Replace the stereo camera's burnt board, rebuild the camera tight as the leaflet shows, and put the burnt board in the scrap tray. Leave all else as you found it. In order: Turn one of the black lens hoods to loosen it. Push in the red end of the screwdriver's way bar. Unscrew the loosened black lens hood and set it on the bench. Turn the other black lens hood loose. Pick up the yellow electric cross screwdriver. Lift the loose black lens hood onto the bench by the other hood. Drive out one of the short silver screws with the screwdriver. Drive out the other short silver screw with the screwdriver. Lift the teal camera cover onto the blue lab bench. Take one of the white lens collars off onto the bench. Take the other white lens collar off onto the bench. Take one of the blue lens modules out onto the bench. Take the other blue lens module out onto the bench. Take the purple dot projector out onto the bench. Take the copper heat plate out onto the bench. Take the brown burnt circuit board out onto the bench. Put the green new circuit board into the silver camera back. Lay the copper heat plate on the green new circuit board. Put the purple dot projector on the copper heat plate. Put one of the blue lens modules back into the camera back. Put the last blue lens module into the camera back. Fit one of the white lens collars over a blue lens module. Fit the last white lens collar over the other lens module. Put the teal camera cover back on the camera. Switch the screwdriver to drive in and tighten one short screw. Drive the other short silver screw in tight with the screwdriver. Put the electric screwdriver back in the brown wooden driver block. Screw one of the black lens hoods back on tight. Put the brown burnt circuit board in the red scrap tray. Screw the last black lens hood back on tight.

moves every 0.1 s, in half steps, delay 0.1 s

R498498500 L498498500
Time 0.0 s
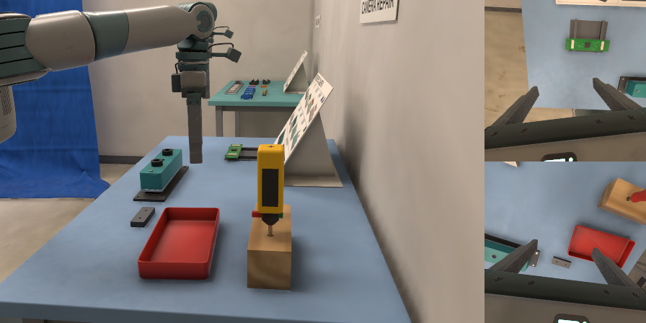C517 R477564471500600500509500400128e411507417 L469554620500600500509500400128e395498661

E494509
E481529
E468549
E464555
E474541
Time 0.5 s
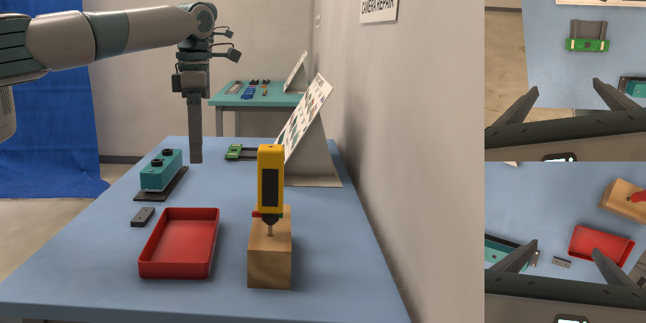C517 R477564471500600500509500400128e411507417 L469554620500600500509500400128e395498661

hold
hold
hold
hold
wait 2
R502500487499502496460 L492502481500522500460
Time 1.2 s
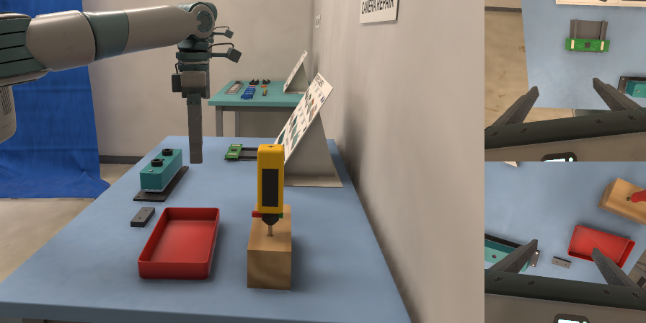C517 R477564471500600500509500400128e411507417 L469554620500600500509500400128e395498661

R507502472500502492460 L488506458500550500460
R515504440501506484460 L479514423500588500460
R524508414501508475479 L474518395500618500460e528514466
R532510390502510469500 L471522377500640500460e536514454
R536512379502512467500 L469522368500648500487e539516448
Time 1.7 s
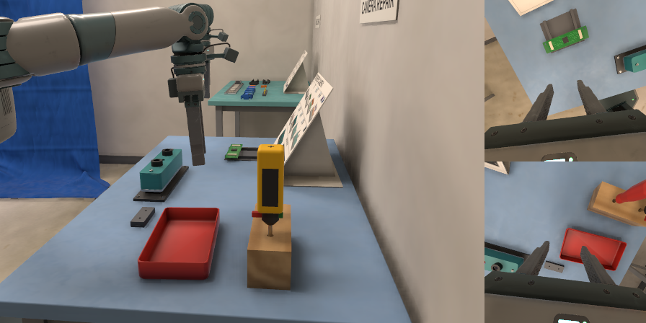C517 R480565461509600500506500400074e407508411 L467557608500600500461500408047e398499659

R537512373502512465500 L469522368500652500500e544520441
R539510373502512465500 L469524368498652500500e545524437
R539510371499512464500 L469524369498652500500e546524430
R537510371499512464500 L467524370498652500500e543522427
R536508377498512466500 L467524370498652500500e544524420
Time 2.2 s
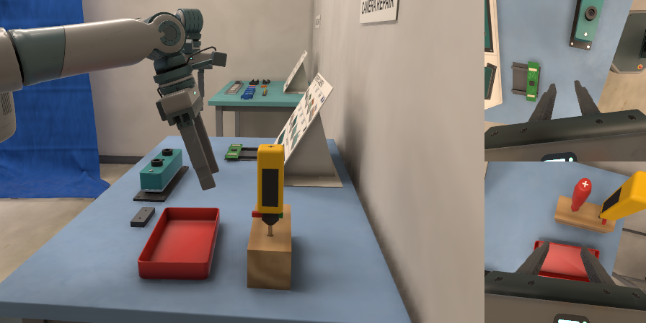C517 R488568436532595499498500400074e393513396 L461562581500600500401500488044e406502647

R531506386498512468500 L467524370500652500500e543524415
R524502412497510474500 L467524370500652500500e542526409
R517502438499506482500 L467524370498652500500e539526405
R508500466498504488500 L469524369498652500500e536526400
R503498485 L469522369498652500500e532528398
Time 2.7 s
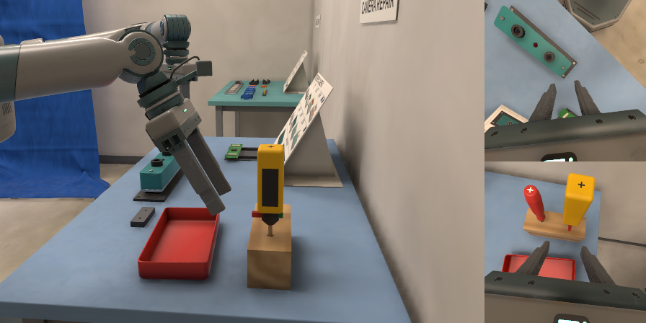C517 R493570416548587496491500400074e382518387 L455567554500600501441499581044e414507631

L469524369498652500500e529530393
L467522370498652498500e524524390
L467524370498652500500e519526386
L468524374498648498500e515524385
L473518391498628500500e508520403
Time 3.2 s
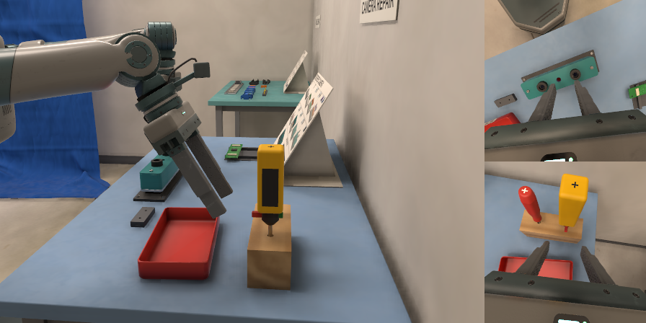C517 R494570415550586495490500400074e381518387 L448572525499600501550500586044e420512605

L478514415498602498500
L486508448498564498500
L491504475
hold
L498498498500502500500
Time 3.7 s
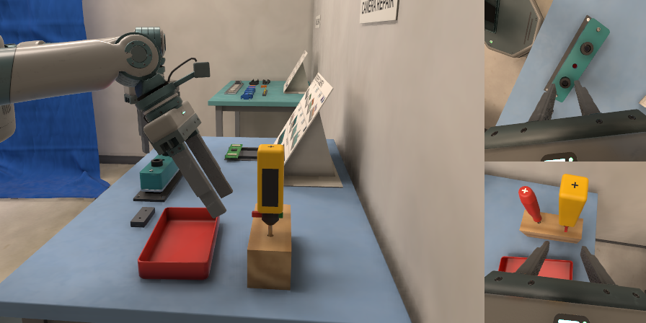C517 R494570415550586495490500400074e381518387 L446574514500600500583500555044e420514595

hold
hold
hold
hold
L497498505
R496494503 L495496505
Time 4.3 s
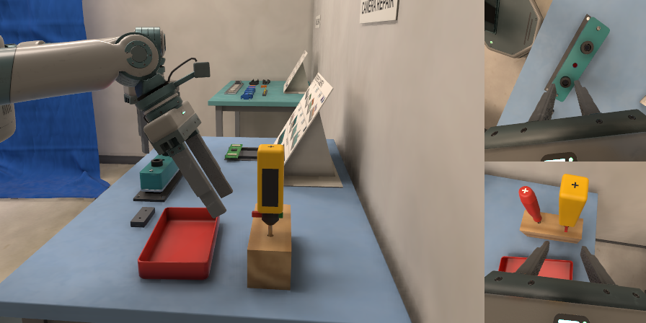C517 R494570415550586495490500400074e381518387 L446574514500600500584500555044e420514595

R497492505
hold
hold
hold
hold
L500510502
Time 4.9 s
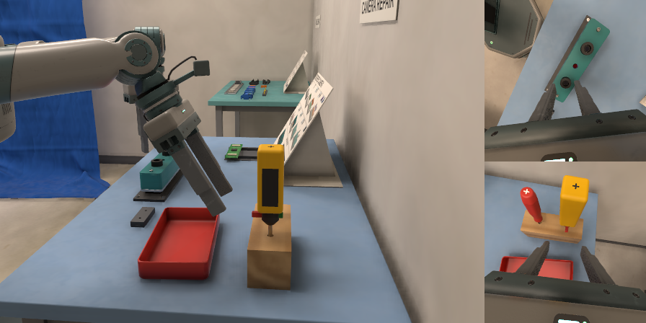C517 R494569415550586495490500400074e381518387 L445574514500600500584500555044e420514595

L500524502
L500540502
L498546502
L498540502
L498530502
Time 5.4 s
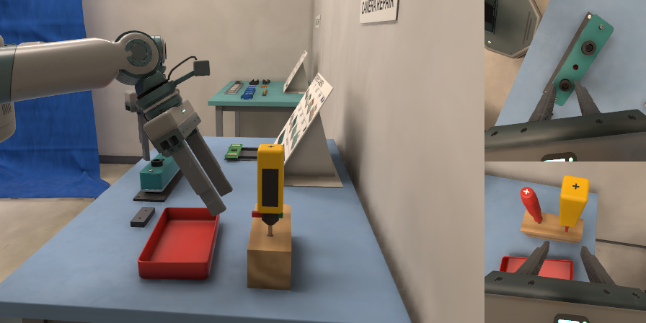C517 R494569415550586495490500400074e381518387 L446580514500600500584500555044e420517595

L498516502
hold
hold
hold
L498498500500500500460
L498498500500500500460
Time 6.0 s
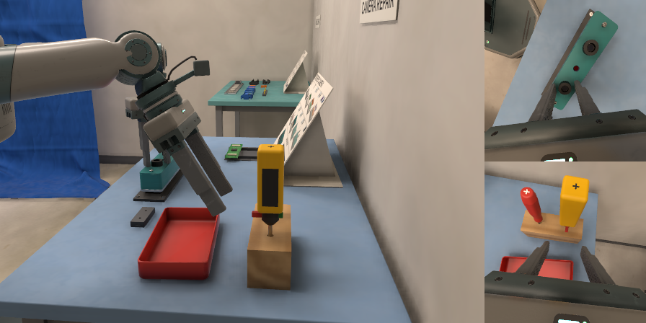C517 R494569415550586495490500400074e381518387 L446584514500600500584500555044e421520596

L498498500500500500460
L498498502500500500490
L498498502500500500490
L496498503500500500490
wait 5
R504504501500500500460 L498498500500454498500
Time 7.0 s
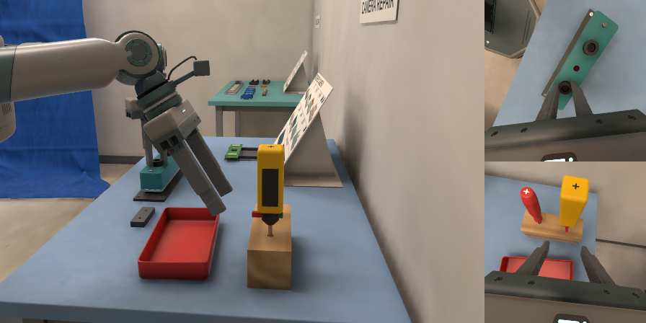C517 R494569415550586495490500400074e381518387 L446584514500600500584500555028e421520595

R512510500500500500460 L498498500500408498500e499494496
R520518500500500500460 L498498502500370500500
R527522501500500500462 L498498502500356500500
R529522501 L498498502500352500500
R529520501 L498498502500350500500e500496498
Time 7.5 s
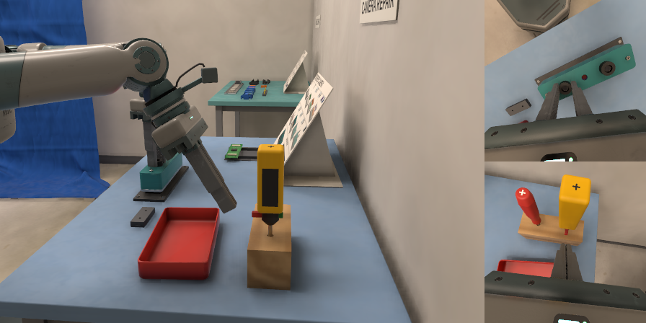C517 R498573415550587495490500400000e384519389 L445584514500600500520500598028e421519596

R520516500 L498498502500350498500
R515510501 L498498502500350498500
L498498502500350500500e500494492
R504500501 L498498502500350500500
R506498501 L498498502500350500500
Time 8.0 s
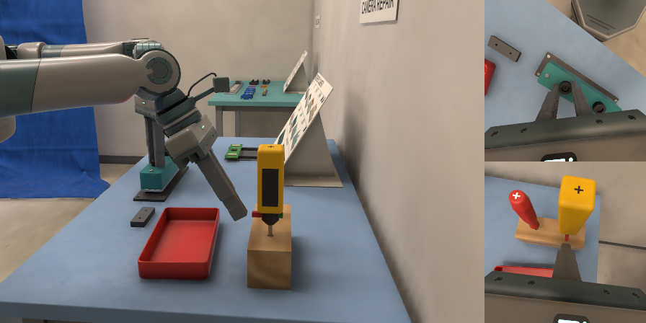C517 R501576415550587495491500400000e387520390 L446584514500600500433500574028e421518596

R510496500 L498498502502350500500e499494494
R513496502 L498498502500350500500
R515496501 L498498502500350500500
R515498501 L498498502500350500500e499494496
R515496501 L496498503500350500500
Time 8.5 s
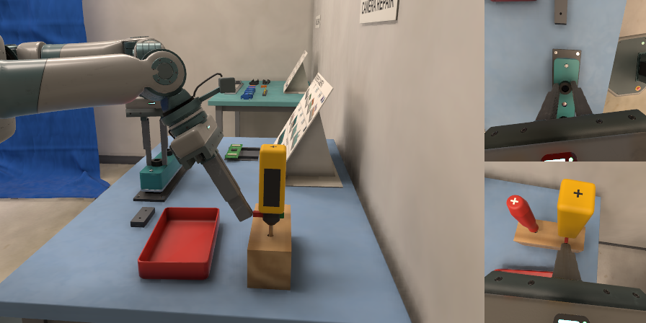C517 R504576414550587495490500400000e388520392 L446583514500600500402500480028e420517596

L496498503500350500500e499486494
R502496500 L496500503500350500500
R484498501 L496500503500350502500
R468494504 L496500503500350502500
R462484505 L496500503500350502500e499492494
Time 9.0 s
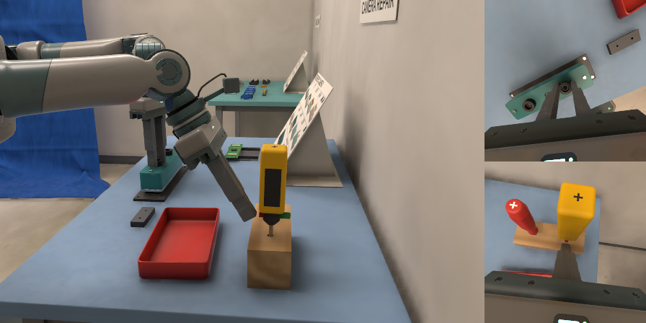C517 R504576414550587495491500400000e390520392 L446583514500600500468500405028e420515596

R466468504 L496500503500350500500
R482438503 L496500503500350500500
R498410502500500502540 L496500503500350500500
R511388502500498502540 L498500502500350500500e499490492
R517378503500498500540 L498500502500358500500
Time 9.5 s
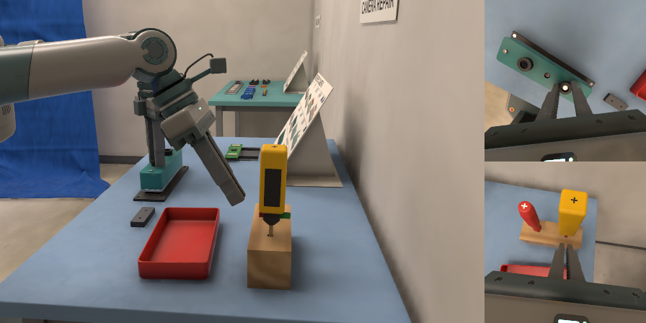C517 R501566415550587495490500400022e386518390 L446583514500600500565500424028e420513596

R516386501500500500537e528454527 L498500502500396500500
R514400501e523456526 L498500500500440500510
R510424500
R506448501 L498498500498500500500
R502470500 L498496500500544500500
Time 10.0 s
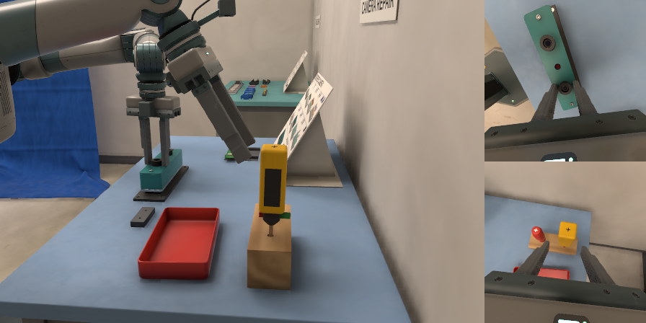C517 R504546415550587496491500400074e390509394 L446584514500600500596500471038e420511595

L498496502500592500500e501508496
L498498502500628500500
L498498502500642500500
L496498503500648500500e502516498
L496498503500650500500
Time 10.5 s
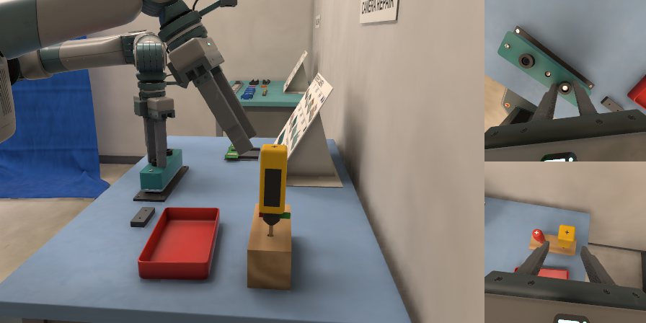C517 R504544414550587496491500400074e391507395 L446584514500600500556500417038e420512595

L498498500500650500500
L498498500500650500500e501514496
L498498500500650500500
L498498502500650500500
L498498502500650500500e500510500
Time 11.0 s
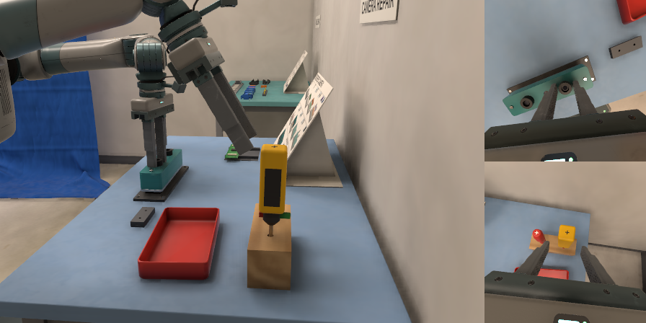C517 R504544414550587496491500400074e391507395 L446583514500600500457500410038e420515595

L498498502500650500500
L498498502500650500500
L496498501500650500500e500508498
L496498501500650500500
L496498501500650500500
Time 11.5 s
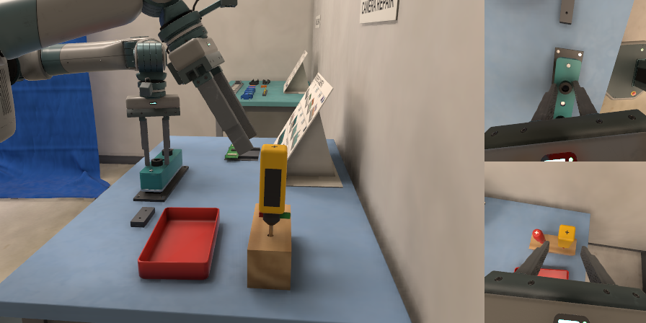C517 R504544414550587496491500400074e391507395 L446583514500600500400500492038e420517596

L498498502500650500500e501510494
L498498502500642500500
L498498502500604498500
L498496502
hold
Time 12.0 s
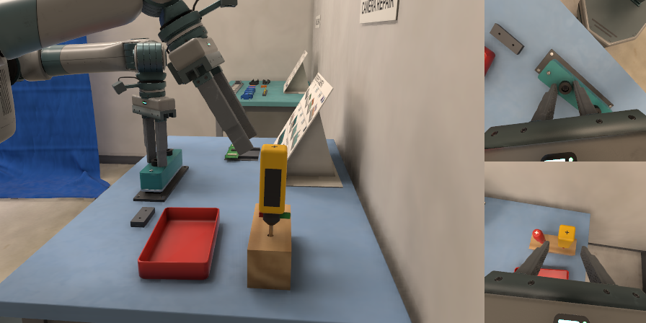C517 R504544414550587496491500400074e391508395 L445583514500600500433500575038e421518595

L498496502500506500500
hold
L498498500500500500462
hold
hold
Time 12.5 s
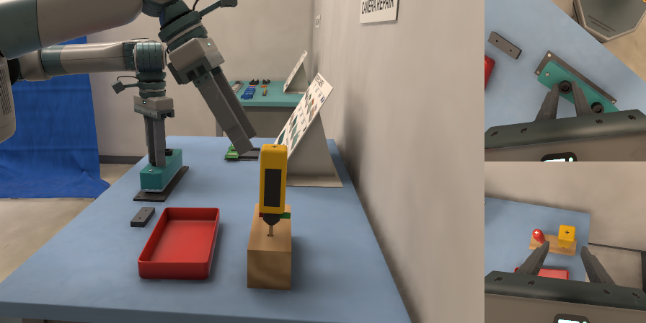C517 R504544414550587496491500400074e391508395 L446583514500600500438500578029e421518596

hold
L498498502500492500500
L498498502500454500500e499494496
L498498502500410500500
L498498502500374500500
L498498502500358500500
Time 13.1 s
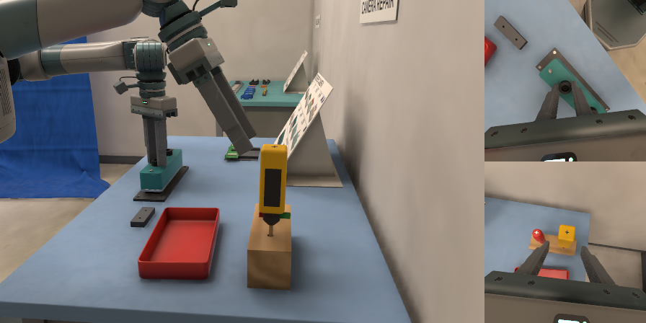C517 R504544414550587496491500400074e391508395 L446583514500600500418500557028e420517595

L498498502500352500500e499492496
L498498500500350498500
L498498500500350498500
L498498502500350498500
L498498502500350500500e499494496
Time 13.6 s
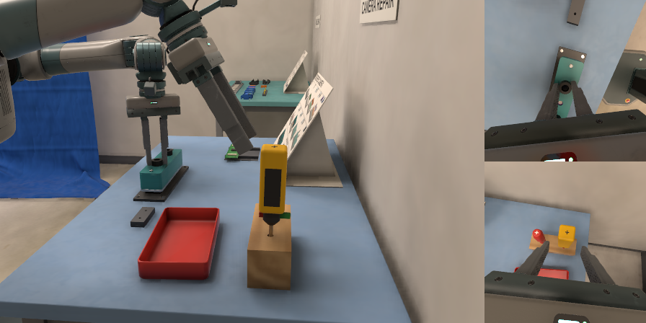C517 R504544414550587496491500400074e391508395 L446583514500600500408500460028e420516595

L498498502500350500500
L498498502500350500500
L498500502500350498500e499492496
L498500502500350498500
L498500502500350500500
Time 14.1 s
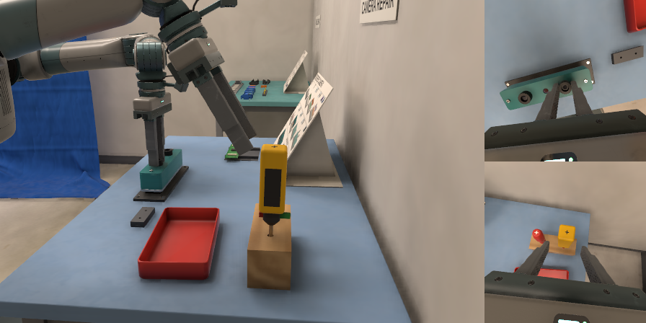C517 R504544414550587496491500400074e391508395 L446583514500600500488500401028e420514595

L498500502500350500500e499488494
L498500502500350500500
L498500502500350500500
L498500502500358500500
L498500502500396500500
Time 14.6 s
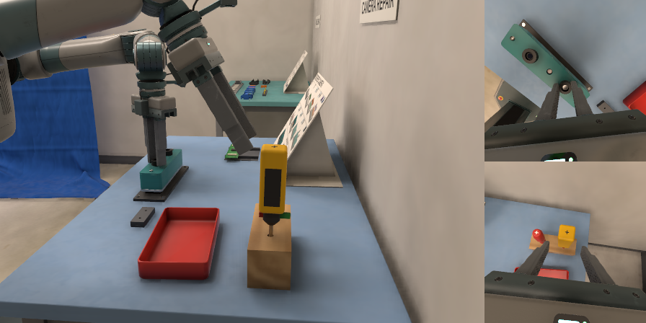C517 R504544414550587496491500400074e391507395 L446583514500600500580500439028e420512595

L498500502500440500500
hold
hold
hold
hold
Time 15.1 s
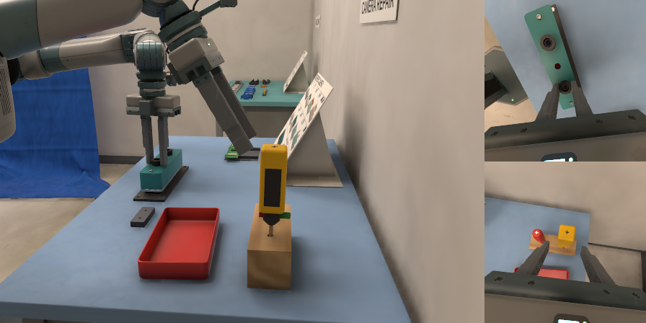C517 R504544414550587496491500400074e391507395 L446583514500600500596500472028e420511596

L498500502500502500510
hold
hold
hold
L496496501500524500500e499498496
L496496501500568500500
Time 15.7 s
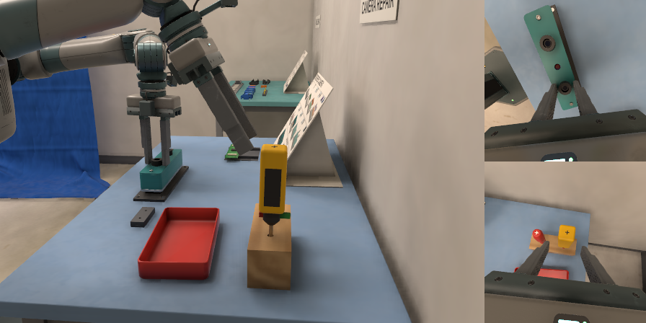C517 R504544414550587496491500400074e391507395 L446583514500600500596500471038e420511596

L496498503500610498500
L498498502500636498500e502514498
L498498502500646500500
L498498502502650500500
L498498500500650500500e501510494
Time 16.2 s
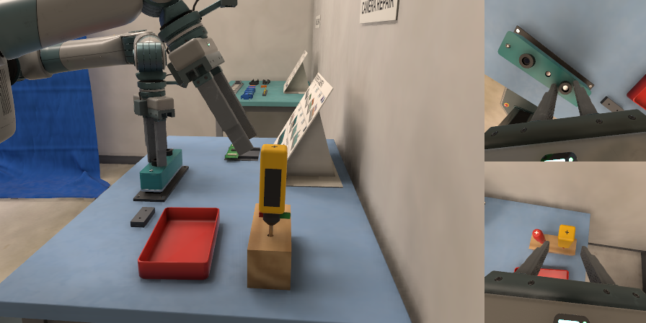C517 R504544414550587496491500400074e391508395 L446583514500600500556500417038e420512596

L498498500500650500500
L498498502500650500500
L496498503500650500500
L496498503500650500500
L496498503500650500500e501512496
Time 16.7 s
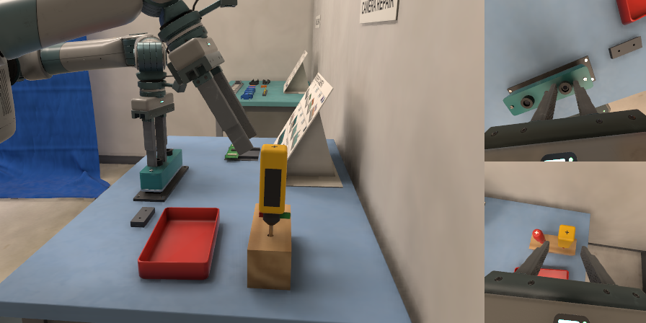C517 R504544414550587496491500400074e391508395 L446583514500600500457500410038e420515596

L498498502500650498500
L498498502500650498500
L498498500500650500500e500508492
L498498500500650500500
L498498500500650500500
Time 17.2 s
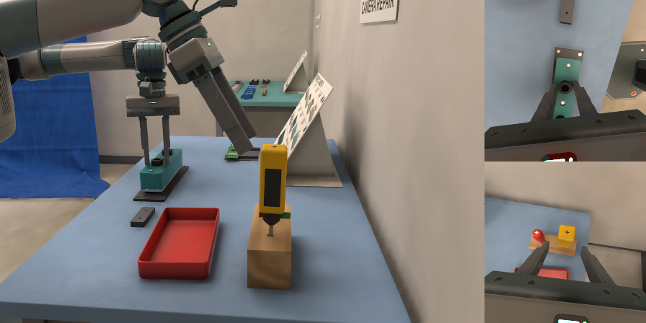C517 R504544414550587496491500400074e391507395 L446583514500600500400500492038e420517596

L498498502500650500500e500506498
L498498502500624500500
L498496502500580498500
hold
hold
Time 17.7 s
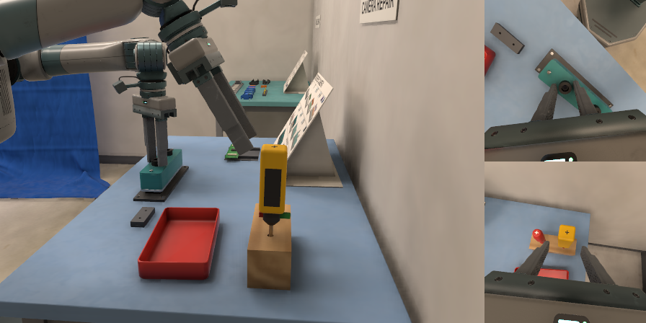C517 R504544414550587496491500400074e391508395 L446583514500600500433500574038e420518595

L498498502500504500500
hold
L498498502500500500462
hold
hold
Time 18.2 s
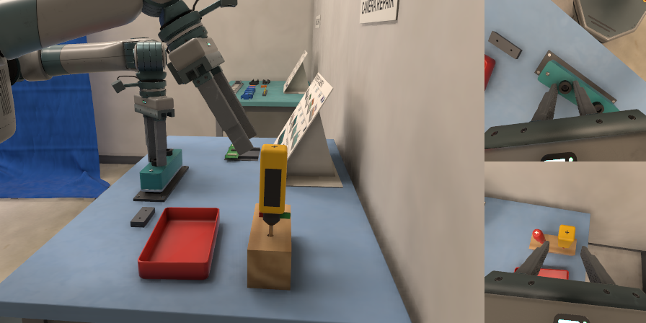C517 R504544414550587496491500400074e391508395 L446583514500600500438500578029e420518596

hold
L498498500500476500500
L498498500500432500500
L498498502500390500500
L498498502500364500500e499492496
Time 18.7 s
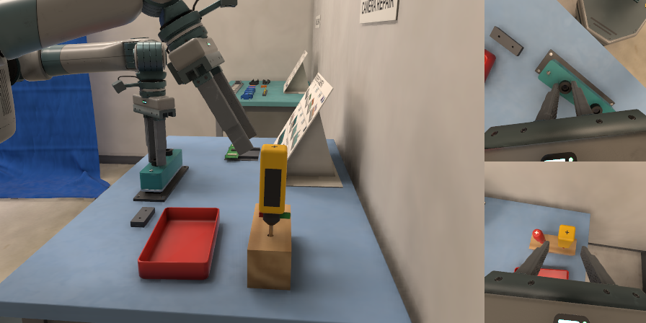C517 R504544414550587496491500400074e391508395 L446583514500600500429500570028e420518596

L498498502500354500500
L498498502500350500500
L498498500500350498500
L498498502500350498500e500494498
L498498502500350498500
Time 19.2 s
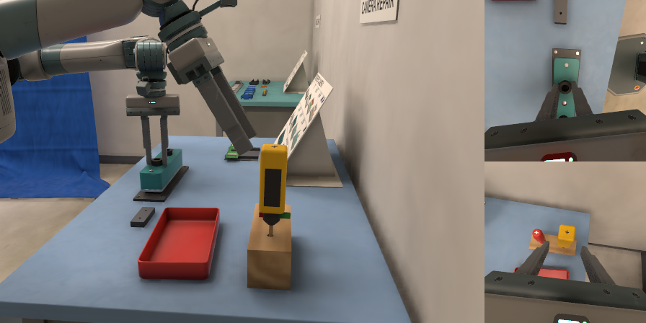C517 R504544414550587496491500400074e391508395 L446583514500600500402500480028e420516596

L500498502500350500500
L500498502500350500500e499490494
L500498502500350500500
L500498502500350498500
L500498502500350498500e499490496
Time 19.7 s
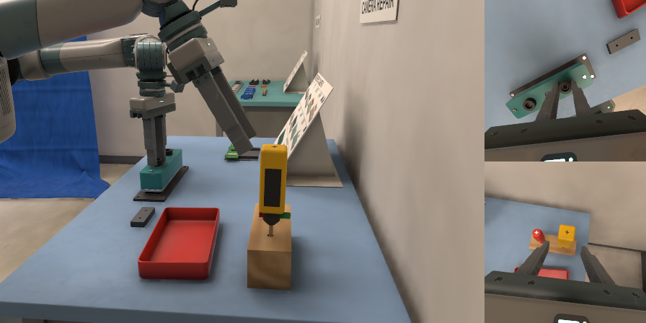C517 R504544414550587496491500400074e391508395 L446583514499600500468500405028e420514596

L500498502500350498500
L500498502500350500500
L500498502500350500500e499490494
L501498504500350500500
L499496504500374498500
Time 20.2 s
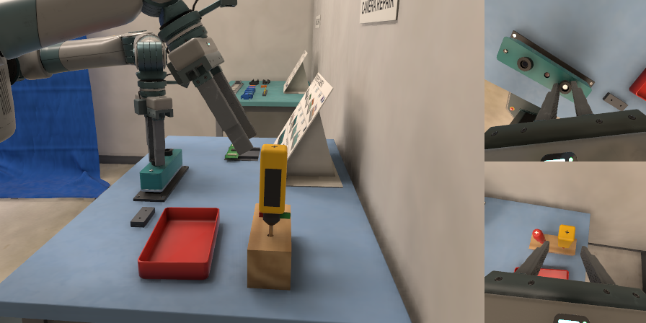C517 R504544414550587496491500400074e391507395 L446583514499600500565500424028e420512595

L499490504502418498500
L498486502
hold
L498492502
hold
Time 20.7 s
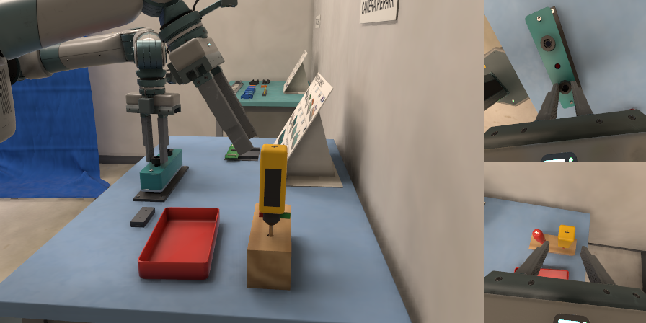C517 R504544414550587496491500400074e391507395 L446582514500600500596500471028e420510595

hold
L496484503
L497472507498506500500
L499470529498528500500e498484523
L502478555500556500500
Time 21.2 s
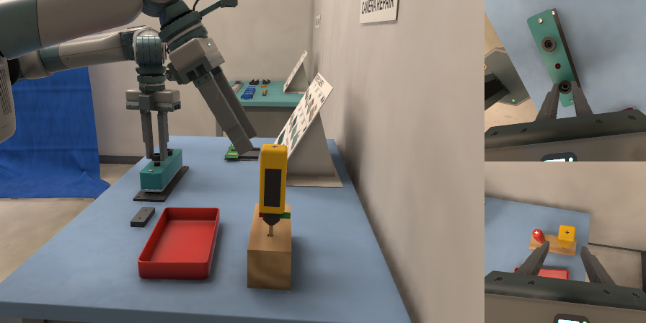C517 R504544414550587496491500400074e391507395 L446579515500600500595500470028e420509596

L504488587500592500500
L506496609500616502500
L507498623500632502500
L508498627500636500500e486520609
L506498627502638500500e480514608
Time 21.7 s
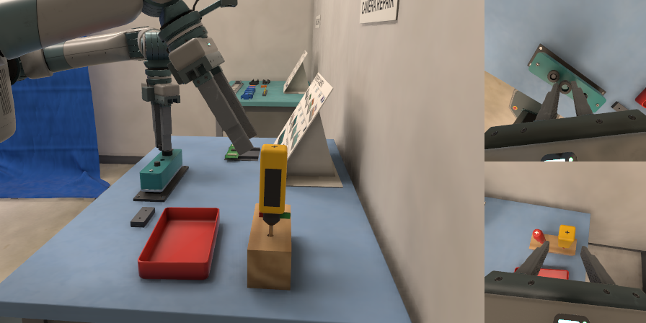C517 R504544415550587496491500400074e391507395 L448577535500600499546499411029e418510616

L506498627502638500500e475512604
L505500625502638500500e472518601
L507500625502636500500e468518600
L507502625502634500500e467516592
L507514623502632500500
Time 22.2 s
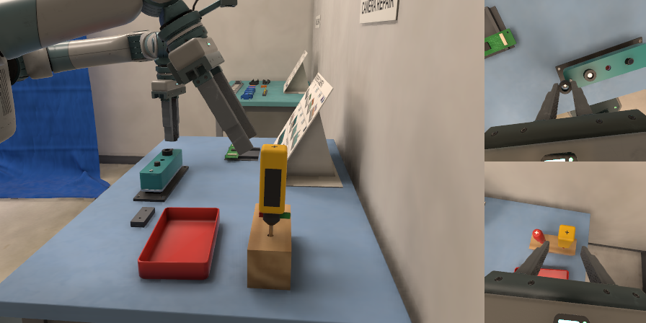C517 R504544414550587496491500400074e391508395 L449577560500600500455500411029e412513637

L506532619500630502500
L506556617500628502500
L506578615500626500500e460552577
L506588607500616498500
L505590591502598498500
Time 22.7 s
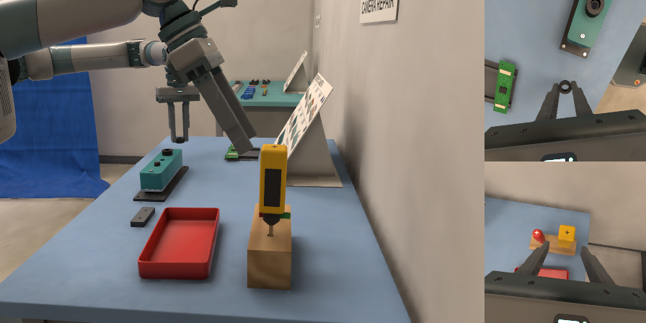C517 R504544414550587496491500400074e391508395 L451587581499600499405499470029e406519651

L504576564502572498500
L501558536502542500500
L499536516
L497518507500506500500
hold
